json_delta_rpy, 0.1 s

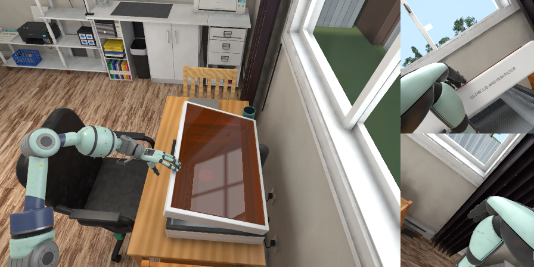R 454 10 625, 0 0 -100, 100 0 0, 96, tips 15 -12 123, 21 106 124, 4 106 125, -13 107 122. L 374 645 264, 54 -13 -83, -82 12 -56, 96, tips 15 12 123, 21 -108 123, 4 -108 125, -12 -107 122. Camera 540 50 1173, -3 68 -74, 100 7 3

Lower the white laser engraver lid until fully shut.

{"left": {"position": {"x": -4.6, "y": 0.4, "z": -17.4}, "rotation": {"roll": 0.8, "pitch": 1.6, "yaw": -0.7}, "middle": {"middle_x": 0.0, "middle_y": 1.1, "middle_z": 0.5}}}
